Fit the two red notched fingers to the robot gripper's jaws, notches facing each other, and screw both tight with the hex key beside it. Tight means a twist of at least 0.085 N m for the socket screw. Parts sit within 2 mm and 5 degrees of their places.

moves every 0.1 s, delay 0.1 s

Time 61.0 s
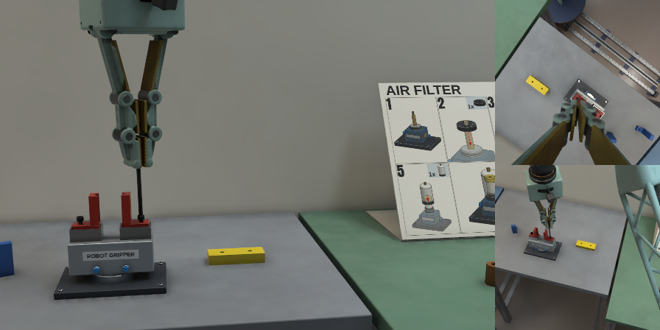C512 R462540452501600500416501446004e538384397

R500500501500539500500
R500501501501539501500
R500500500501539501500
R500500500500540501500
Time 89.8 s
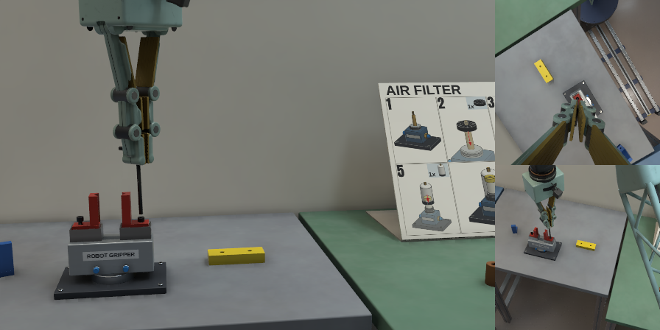C512 R461539452501600500454500411004e539384397

R500500500500459500500
R500500500500460500500
R500500500500460500500
R500500499500459500500
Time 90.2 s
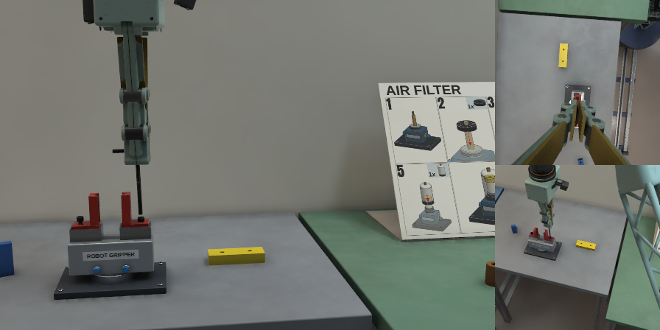C512 R461539452501600500514500401004e539384397

R500500500500459500500
R500499500500459500500
R501499500500460500500
R501500500500460500500
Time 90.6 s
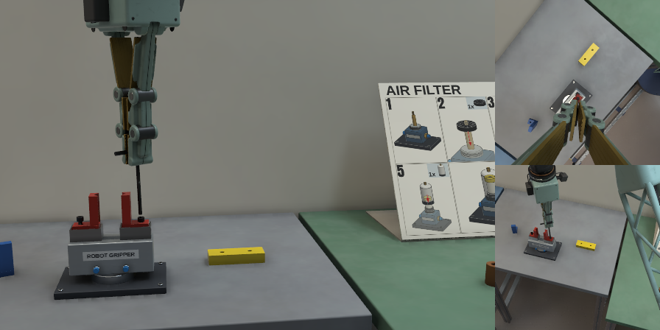C512 R461539451500600501570500428004e539384396

R501500500500459500500
R500500500500459500500
R500501500500460500500
R500502500500464500500
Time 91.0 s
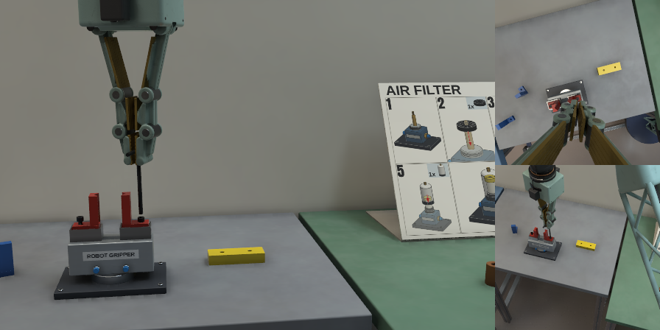C512 R462538451500600501598500482004e539384396

R500501500500478500500
hold
hold
R500500500500500500500
